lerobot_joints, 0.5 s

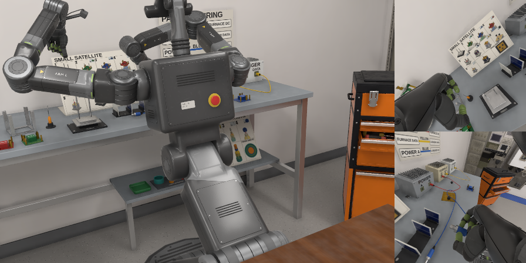R joints 129 0 -101 99 -82 115 8, 445 -7 973, 41 1 -91, 1 -100 0, 4, tips 18 33 107, 18 58 108, 7 46 63, -11 43 55, -22 42 50. L joints 123 68 -67 107 88 -101 37, 453 342 1111, 0 -1 -100, -100 0 0, 18, tips 17 -24 107, 17 -70 108, 6 -43 74, -10 -40 66, -22 -39 60. Torso joints 180. Base. Camera -1227 584 1341, 85 -42 -33, -45 -89 -4
{"right_j1.pos": 128.9, "right_j2.pos": 0.0, "right_j3.pos": -100.5, "right_j4.pos": 98.8, "right_j5.pos": -81.6, "right_j6.pos": 115.0, "right_j7.pos": 8.0, "right_grip.pos": 4, "right_thumb_x.pos": 17.7, "right_thumb_y.pos": 32.5, "right_thumb_z.pos": 106.8, "right_index_x.pos": 18.2, "right_index_y.pos": 58.0, "right_index_z.pos": 108.4, "right_middle_x.pos": 6.5, "right_middle_y.pos": 45.6, "right_middle_z.pos": 62.6, "right_ring_x.pos": -10.6, "right_ring_y.pos": 42.9, "right_ring_z.pos": 55.3, "right_little_x.pos": -22.0, "right_little_y.pos": 42.0, "right_little_z.pos": 50.3, "left_j1.pos": 122.6, "left_j2.pos": 68.0, "left_j3.pos": -66.7, "left_j4.pos": 106.5, "left_j5.pos": 88.1, "left_j6.pos": -101.0, "left_j7.pos": 37.2, "left_grip.pos": 19, "left_thumb_x.pos": 17.1, "left_thumb_y.pos": -23.5, "left_thumb_z.pos": 106.7, "left_index_x.pos": 17.1, "left_index_y.pos": -69.9, "left_index_z.pos": 107.7, "left_middle_x.pos": 6.0, "left_middle_y.pos": -43.4, "left_middle_z.pos": 74.0, "left_ring_x.pos": -9.6, "left_ring_y.pos": -40.3, "left_ring_z.pos": 65.9, "left_little_x.pos": -21.7, "left_little_y.pos": -39.1, "left_little_z.pos": 59.9, "t1.pos": 179.7, "forward.pos": 0.0, "left.pos": 0.0, "turn_left.pos": 0.0}

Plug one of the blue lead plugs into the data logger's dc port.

{"right_j1.pos": 128.8, "right_j2.pos": 0.5, "right_j3.pos": -100.5, "right_j4.pos": 99.2, "right_j5.pos": -81.8, "right_j6.pos": 114.8, "right_j7.pos": 7.9, "right_grip.pos": 0, "right_thumb_x.pos": 17.8, "right_thumb_y.pos": 37.9, "right_thumb_z.pos": 103.6, "right_index_x.pos": 20.3, "right_index_y.pos": 47.9, "right_index_z.pos": 102.4, "right_middle_x.pos": 6.5, "right_middle_y.pos": 45.6, "right_middle_z.pos": 62.7, "right_ring_x.pos": -10.8, "right_ring_y.pos": 43.1, "right_ring_z.pos": 54.9, "right_little_x.pos": -21.5, "right_little_y.pos": 42.0, "right_little_z.pos": 50.3, "left_j1.pos": 122.7, "left_j2.pos": 67.5, "left_j3.pos": -66.8, "left_j4.pos": 106.6, "left_j5.pos": 87.9, "left_j6.pos": -101.2, "left_j7.pos": 37.6, "left_grip.pos": 19, "left_thumb_x.pos": 17.2, "left_thumb_y.pos": -22.9, "left_thumb_z.pos": 106.4, "left_index_x.pos": 17.1, "left_index_y.pos": -69.9, "left_index_z.pos": 107.6, "left_middle_x.pos": 6.5, "left_middle_y.pos": -43.6, "left_middle_z.pos": 74.3, "left_ring_x.pos": -9.6, "left_ring_y.pos": -40.3, "left_ring_z.pos": 66.0, "left_little_x.pos": -21.5, "left_little_y.pos": -39.1, "left_little_z.pos": 60.0, "t1.pos": 179.7, "forward.pos": 2.0, "left.pos": -15.1, "turn_left.pos": 0.0}
